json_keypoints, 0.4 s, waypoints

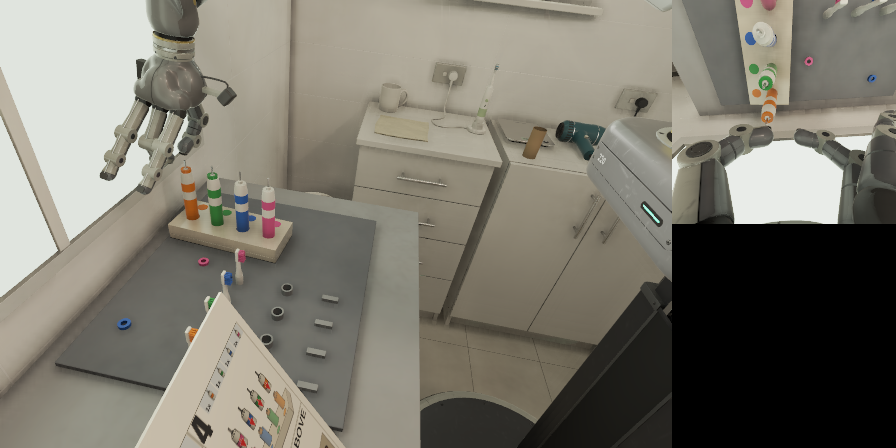R 798 -123 194, 13 2 -99, 10 99 3, 24, tips 0 -25 158, 30 122 159, 0 22 160, -30 124 157. Base. Camera 429 451 523, 9 -81 -58, -98 -18 10
{"arm": {"points": [782.7, -124.5, 313.3, 796.2, -144.8, 193.7, 800.6, -100.6, 195.0], "thumb": [0.0, -25.2, 158.1], "index": [30.3, 122.0, 159.5], "middle": [0.0, 22.4, 159.9], "ring": [-30.3, 124.4, 157.1]}, "base": [0.0, 0.0, 0.000]}

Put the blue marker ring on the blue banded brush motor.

{"arm": {"points": [783.2, 22.3, 248.8, 785.5, 0.4, 128.7, 793.2, 44.5, 129.2], "thumb": [0.0, -25.6, 158.1], "index": [30.3, 126.0, 155.5], "middle": [0.0, 22.6, 159.8], "ring": [-30.3, 124.1, 156.8]}}
